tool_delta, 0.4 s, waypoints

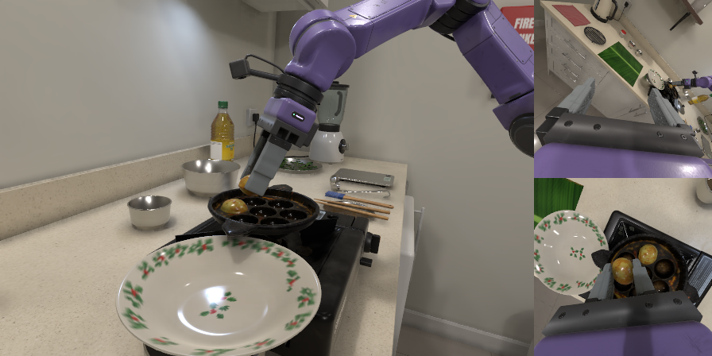R -12 127 446, -41 91 -9, -21 1 98, 35. L 418 -43 -177, -89 41 19, 0 -42 91, 94. Camera 319, 1 26 96, 100 -5 0

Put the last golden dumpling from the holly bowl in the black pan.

R460540528497499504498 L500500500500500500500
